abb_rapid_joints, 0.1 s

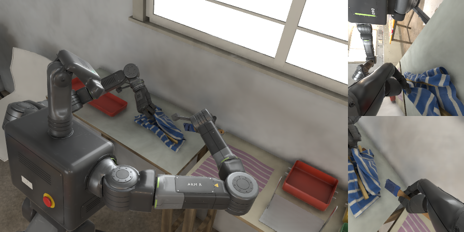R joints 94 56 -83 112 57 -56 41, 570 -189 874, 18 3 -98, 91 37 18, 0, tips 30 49 121, 25 60 127, 6 46 123, -10 43 56, -22 42 51. L joints 68 23 -43 75 102 -92 -121, 549 44 841, 33 -58 -75, 87 50 0, 0, tips -1 -60 115, 17 -30 116, 8 -51 127, -10 -43 56, -22 -41 51. Torso joints 180. Base. Camera -319 -608 1757, 65 41 -64, 58 -81 7
T_ROB_R: MoveAbsJ [94.0,56.2,-83.0,111.9,56.8,-56.3,41.3], vmax, fine, tool0;
T_ROB_R: g_MoveTo 0.0;
T_ROB_R: Set_thumb [30.2,48.9,120.6];
T_ROB_R: Set_index [24.6,59.5,127.1];
T_ROB_R: Set_middle [6.1,45.7,123.1];
T_ROB_R: Set_ring [-9.9,43.1,56.2];
T_ROB_R: Set_little [-22.0,42.2,51.2];
T_ROB_L: MoveAbsJ [68.3,23.2,-42.6,75.2,102.3,-91.7,-121.5], vmax, fine, tool0;
T_ROB_L: g_MoveTo 0.0;
T_ROB_L: Set_thumb [-1.1,-60.5,115.0];
T_ROB_L: Set_index [17.4,-30.1,115.9];
T_ROB_L: Set_middle [8.0,-51.2,126.6];
T_ROB_L: Set_ring [-9.8,-42.6,56.3];
T_ROB_L: Set_little [-21.7,-41.4,51.1];
Set_torso [179.6];
Set_base [0.0,0.0,0.0];

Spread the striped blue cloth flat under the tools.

T_ROB_R: MoveAbsJ [94.4,57.0,-82.3,116.9,55.8,-59.4,44.7], vmax, fine, tool0;
T_ROB_R: Set_thumb [20.3,79.9,100.5];
T_ROB_R: Set_index [17.8,31.0,114.0];
T_ROB_R: Set_middle [6.0,44.4,122.4];
T_ROB_R: Set_ring [-10.0,43.0,56.8];
T_ROB_R: Set_little [-20.9,41.5,51.3];
T_ROB_L: MoveAbsJ [68.3,23.1,-42.6,75.2,102.3,-91.7,-121.5], vmax, fine, tool0;
T_ROB_L: Set_thumb [18.9,-81.7,102.4];
T_ROB_L: Set_index [17.2,-29.4,115.2];
T_ROB_L: Set_middle [3.1,-26.9,111.3];
T_ROB_L: Set_ring [-10.0,-42.4,56.2];
T_ROB_L: Set_little [-21.1,-40.7,51.6];
Set_base [0.0,-0.1,0.0];
